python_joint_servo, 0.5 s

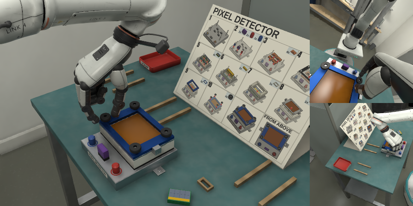R joints 3 19 85 -42 143 146, 489 12 95, 0 1 -100, -91 40 0, 15, tips 21 40 176, 21 93 178, 9 61 105, -14 57 93, -30 55 84. Torso joints 355. Base. Camera 68 -517 611, 61 52 -59, 64 -77 -2
arm.servo_j([0.045, 0.328, 1.487, -0.738, 2.495, 2.544])
arm.gripper.move(0.015)
arm.move_thumb(0.021, 0.040, 0.176)
arm.move_index(0.021, 0.093, 0.178)
arm.move_middle(0.009, 0.061, 0.105)
arm.move_ring(-0.014, 0.057, 0.093)
arm.move_little(-0.030, 0.055, 0.084)
torso.move(0.355)
base.move(0.000, 0.000, 0.000)

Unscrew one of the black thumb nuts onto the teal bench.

arm.servo_j([0.045, 0.325, 1.490, -0.735, 2.489, 2.541])
arm.gripper.move(0.007)
arm.move_thumb(0.021, 0.045, 0.176)
arm.move_index(0.022, 0.086, 0.178)
arm.move_middle(0.009, 0.062, 0.105)
arm.move_little(-0.030, 0.056, 0.084)
